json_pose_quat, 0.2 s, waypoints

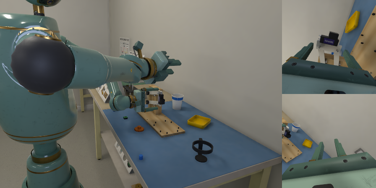R 477 -289 363, 94 34 -7, 27 -57 78, 36. L 561 6 137, 100 0 0, 0 -1 -100, 98. Base. Camera 95 -908 486, 36 88 -30, 93 -38 2
{"right": {"position": [0.477, -0.289, 0.363], "rotation": [0.182, 0.595, 0.426, 0.657], "gripper": 0.036}, "left": {"position": [0.561, 0.006, 0.137], "rotation": [0.498, -0.500, 0.499, -0.503], "gripper": 0.098}, "base": [0.000, 0.000, 0.000]}

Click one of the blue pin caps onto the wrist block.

{"right": {"position": [0.475, -0.290, 0.363], "rotation": [0.119, 0.678, 0.408, 0.599]}, "left": {"position": [0.540, 0.006, 0.138]}}
